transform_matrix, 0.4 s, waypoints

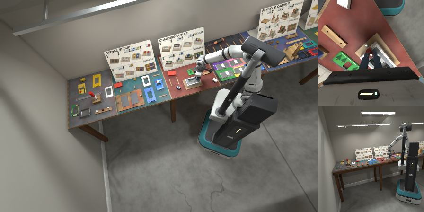R 139 423 49, 0 0 -100, -100 -5 0, 14. Base. Camera -715 314 1226, 36 25 -90, 40 -91 -9
matrix: 0.045 -0.999 0.003 0.139 -0.999 -0.045 0.002 0.423 -0.001 -0.003 -1.000 0.049; gripper: 0.014
base: 0.000 0.000 0.000

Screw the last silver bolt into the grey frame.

matrix: 0.050 -0.999 0.005 0.155 -0.999 -0.050 0.003 0.424 -0.003 -0.005 -1.000 0.069; gripper: 0.013
